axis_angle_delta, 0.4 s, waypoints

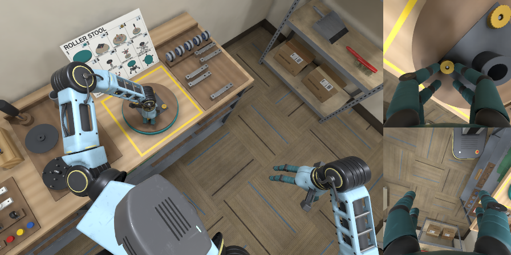R 377 -304 1188, 0 0 -100, 0 100 0, 112, tips 19 -66 131, 19 66 131, -19 66 131, -19 -66 131. L 428 309 847, 0 0 -100, 92 40 0, 23, tips 19 19 131, 19 -20 131, -19 -19 131, -19 19 131. Base. Camera 118 -10 1861, 34 11 -93, 51 -86 9

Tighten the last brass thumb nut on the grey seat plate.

right position: 0.0 0.0 0.0; rotation: 0.28 0.96 -0.04 0.1
left position: 0.3 0.2 -0.1; rotation: 0.01 -0.03 1.00 12.5; gripper: 0.8; thumb: 0.0 -0.7 -0.3; index: 0.0 0.9 -0.3; middle: 0.0 0.9 -0.3; ring: 0.0 -0.9 -0.3
